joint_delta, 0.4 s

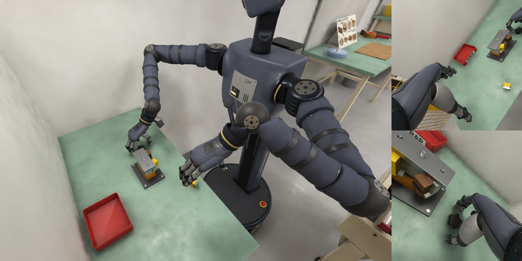R joints 88 54 -115 114 36 -55 84, 529 -227 26, 0 0 -100, 100 0 0, 66, tips 15 6 124, 24 88 125, 6 87 125, -10 40 66, -21 39 59. L joints 71 59 -47 125 74 -87 35, 474 201 263, 0 0 -100, -91 42 0, 96, tips 15 12 123, 21 -106 124, 4 -106 125, -13 -107 122, -28 -104 102. Torso joints 725. Base. Camera 688 466 737, -43 -60 -68, -81 59 -1

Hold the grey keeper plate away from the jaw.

R570515524538590454452509t500495500i500504500m500505500r500500500l500499500 L493503498502496506500500 T503 B500500500
